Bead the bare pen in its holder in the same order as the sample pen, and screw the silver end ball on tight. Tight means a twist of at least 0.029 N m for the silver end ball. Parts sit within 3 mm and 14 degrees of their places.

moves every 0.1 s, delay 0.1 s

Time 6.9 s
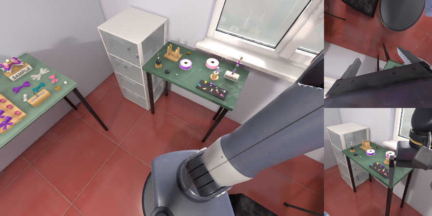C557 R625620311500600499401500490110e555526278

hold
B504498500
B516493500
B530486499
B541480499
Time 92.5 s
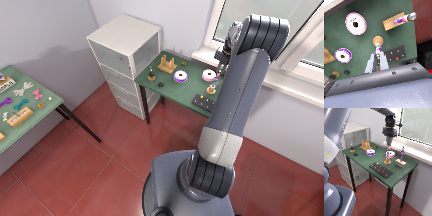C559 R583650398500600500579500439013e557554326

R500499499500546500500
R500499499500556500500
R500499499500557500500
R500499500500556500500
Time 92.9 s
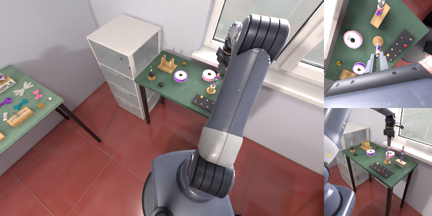C559 R583650398500600500512500401013e557554326

R500499500500557500500
R500499499500557500500
R500499499500557500500
R500499499501557500500
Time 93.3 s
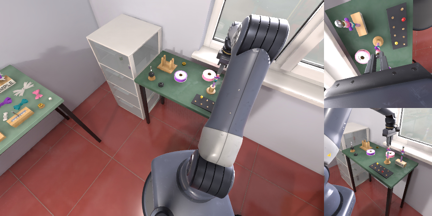C559 R583650398500600499432500426013e557554326

R500499500501558500500
R500499500500556501500
R500499499500557501500
R500499499500557500500
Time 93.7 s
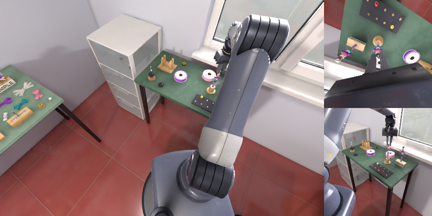C559 R583650398500600500400500505013e557554326

R499499499500557500500
R499499499500557500500
R500499499500557501500
R500499499501556501500
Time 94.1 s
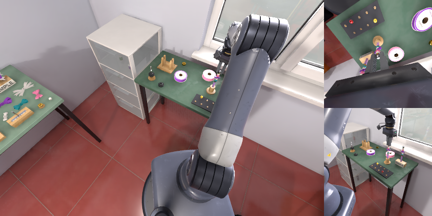C559 R583650398500600499439501580013e557554326

R500499499501557500500
R500499500500557500500
R500499500500557500500
R500500499501557500500
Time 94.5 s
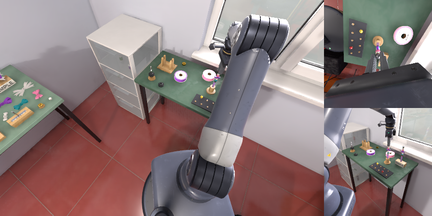C559 R583650398500600499511501599013e557554326

R500500499501557500500
R500499499500557500500
R500499500500556500500
R500499499501557500500
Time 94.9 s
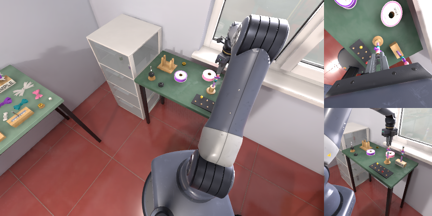C559 R583650398500600499589500546013e557555326

R500499499501553500500
R500499499500533500500
hold
hold
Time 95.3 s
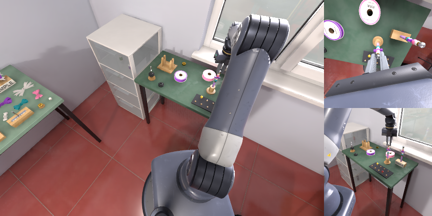C559 R583650398500600500600500497013e557554326

hold
R500499499500500500515
R500499499500500500509
hold
hold
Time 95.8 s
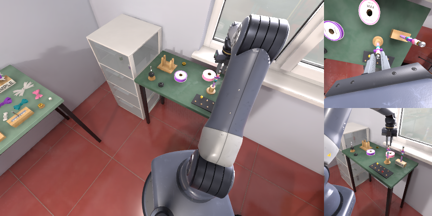C559 R583650398500600499600500497022e557554326

R500499499500487500500
R500499499500464500500
R500500499501448500500
R500500499501443500500
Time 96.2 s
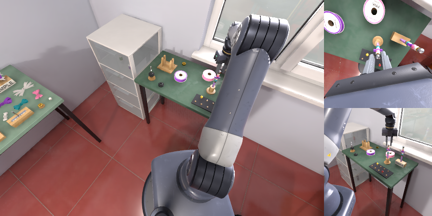C559 R583650398500600500594500533022e557554326

R500499499500444500500
R500499500500443500500
R500499500500443500500
R500499499500444499500
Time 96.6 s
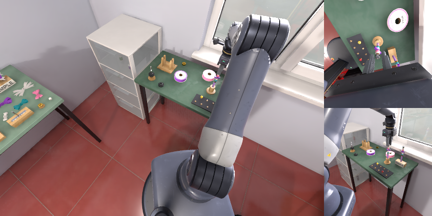C559 R583650398500600500536500593022e557554326

R500499499500443499500
R499499499500443500500
R500500499500442500500
R500500499500442500500
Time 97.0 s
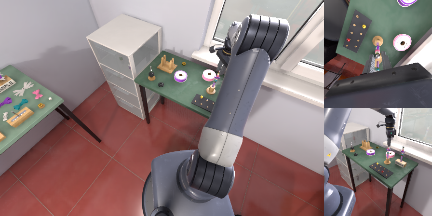C559 R583650398500600500452500588022e557554326

R500499499500443500500
R500499499500443500500
R500499499500443500500
R500499499500443500500
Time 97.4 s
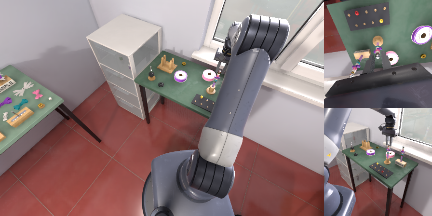C559 R583650398500600500402500519022e557554326

R500499499500443500500
R500500499501443499500
R500500499501444499500
R500499499500444500500
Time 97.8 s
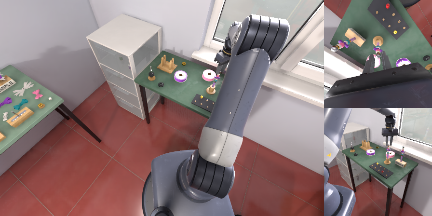C559 R583650398500600500422500437022e557554326

R500499499500442500500
R500499499500443500500
R500499499500443499500
R500499499500443499500
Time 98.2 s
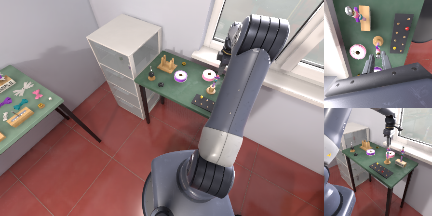C559 R583650398500600500499500400022e557554326

R500499499500456500500
R500499500501479500500
hold
R500499499500500500500
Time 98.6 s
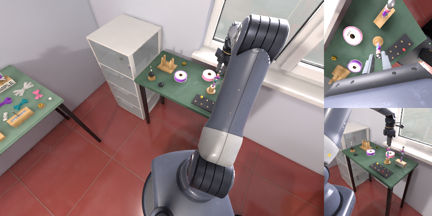C559 R583650398500600500548500412022e557554326

hold
hold
R500500499500500500478
hold
hold
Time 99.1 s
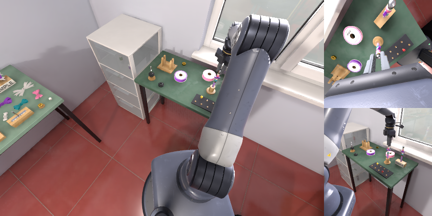C559 R583650398500600500548500412014e557554326

hold
R499499499500513500500
R499499499500536500500
R500499499500552500500
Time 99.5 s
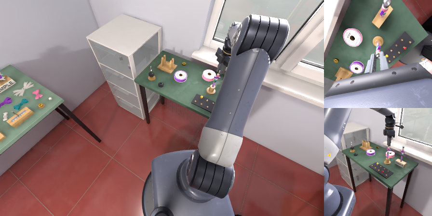C559 R583650398500600500534499406013e557554326

R500499499500557501500
R500499500501557501500
R500499500500557500500
R500499499500557500500
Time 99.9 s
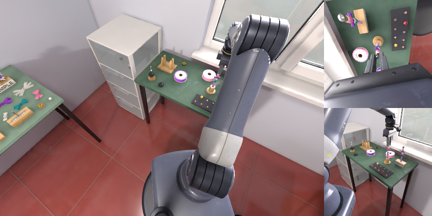C559 R583650398500600500441500419013e557555326

R500499499500557500500
R500499499500557500500
R500499499500557500500
R500499499500557500500
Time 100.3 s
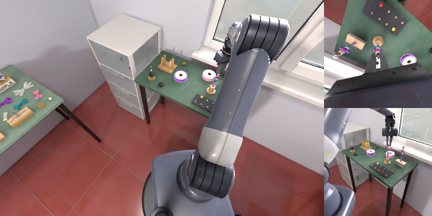C559 R583650398500600499400500493013e557554326

R500499499501557500500
R500499500501558500500
R500499500500557501500
R500499499500557501500
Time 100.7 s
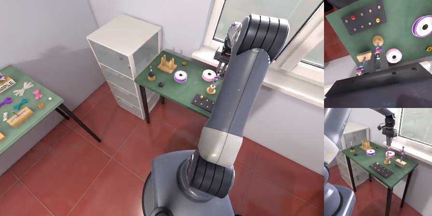C559 R583650398501600500423501564013e557554326

R500499499500557500500
R500499499501558500500
R500499499501557500500
R500499499500557501500
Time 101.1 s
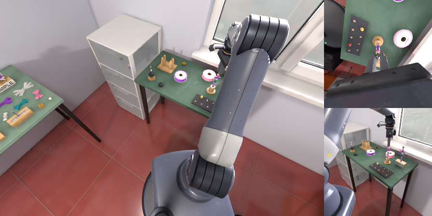C559 R583650398500600500510500599013e557554326

R500499499500557501500
R500499499500557500500
R500499499500558500500
R500499499500557500500
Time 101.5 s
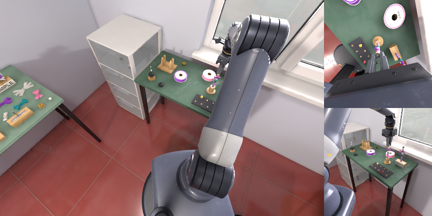C559 R583650398500600500582500557014e557554326

R500499499500558500500
R500499500500544500500
R500499500500521500500
hold
